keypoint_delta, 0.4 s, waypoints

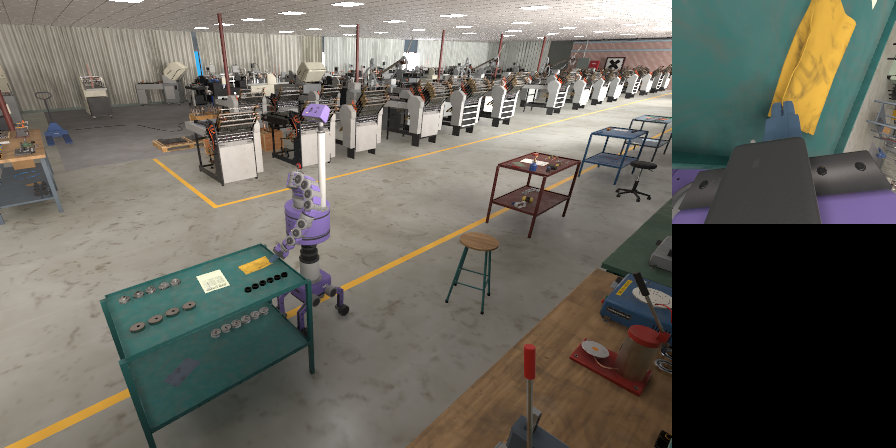R -435 1234 2026, -71 71 -2, -71 -71 2, 1. Base. Camera 1256, 0 43 90, 100 0 0

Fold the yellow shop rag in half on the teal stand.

R502503500495496501502502501 B500500500
